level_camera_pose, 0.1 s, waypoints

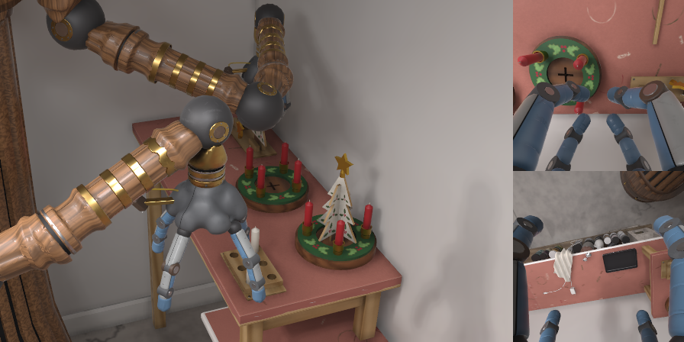R -60 804 1025, 0 100 0, 57 0 82, 195, tips 0 -110 179, 109 0 179, 0 109 179, -109 0 179. L 48 943 1903, -3 100 -1, -92 -2 39, 43, tips 0 31 179, 31 0 179, 0 -31 179, -31 0 179. Base. Camera 1147, 2 51 86, 100 -3 0
R485701506500600500557500582195t500500500i500500500m500500500r500500500 L512736726497600499408498539043t500500500i500500500m500500500r500500500 B500500500

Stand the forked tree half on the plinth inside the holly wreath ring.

L512734733497600502408497539043r499500500
